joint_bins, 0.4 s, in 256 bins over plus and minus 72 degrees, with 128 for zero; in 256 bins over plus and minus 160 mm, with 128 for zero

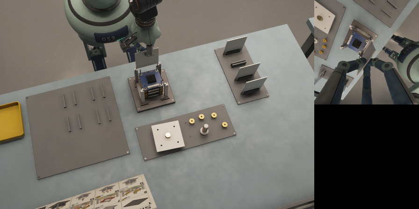R joints -15 -3 124 -5 51 -163, 333 82 207, 2 -2 -100, -100 -2 -2, 0, tips 0 -9 147, 5 4 146, -6 4 146. Torso joints 280. Base. Camera 934 -64 1136, -39 12 -91, 29 96 0

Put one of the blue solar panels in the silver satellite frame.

128 129 129 128 125 128 1 128 128 128 128 128 128 128 128 128 128 128 128 128
